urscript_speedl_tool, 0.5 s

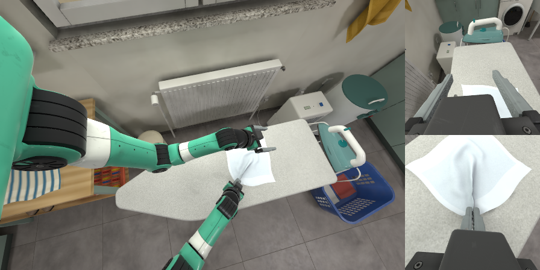R 176 785 59, 38 82 42, 74 0 -67, 2. L 278 601 217, 82 54 20, 24 0 -97, 80. Base. Head 76 69. Camera 1685, 0 93 36, 100 0 0

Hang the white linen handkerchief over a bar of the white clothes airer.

speedl(in_tool([0.099, 0.103, -0.123, -0.16, 0.35, 0.16]), a=5) # right
rq_move(253) # right
speedl(in_tool([0.000, 0.000, 0.000, 0.00, 0.00, 0.00]), a=5) # left
rq_move(0) # left
set_base([0.000, 0.000, 0.000])
set_head([0.00, 0.00])
